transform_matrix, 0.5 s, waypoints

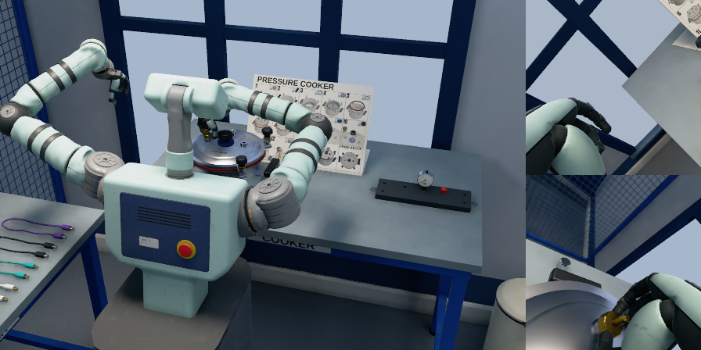R 503 106 1032, 0 0 -100, 55 83 0, 11, tips 14 23 90, 14 56 91, 5 37 60. L 475 381 1141, -1 0 -100, -100 0 1, 37, tips 13 -5 95, 13 -73 96, 6 -36 62. Base. Camera -1067 -563 1924, 82 25 -52, 29 -96 -1
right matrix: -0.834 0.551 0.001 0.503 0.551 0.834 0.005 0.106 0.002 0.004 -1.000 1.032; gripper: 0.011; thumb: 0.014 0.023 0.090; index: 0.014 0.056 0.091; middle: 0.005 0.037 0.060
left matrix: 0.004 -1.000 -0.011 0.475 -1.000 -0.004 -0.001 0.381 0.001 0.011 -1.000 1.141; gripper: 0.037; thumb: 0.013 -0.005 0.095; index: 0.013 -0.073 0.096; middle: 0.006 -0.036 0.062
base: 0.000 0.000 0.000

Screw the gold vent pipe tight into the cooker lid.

right matrix: -0.093 0.996 0.001 0.501 0.996 0.093 0.002 0.104 0.002 0.001 -1.000 1.032; gripper: 0.000; thumb: 0.016 0.029 0.088; index: 0.016 0.048 0.089; middle: 0.005 0.037 0.055
left matrix: 0.004 -1.000 -0.010 0.474 -1.000 -0.004 -0.001 0.381 0.001 0.010 -1.000 1.141; thumb: 0.013 -0.004 0.096; middle: 0.006 -0.037 0.062
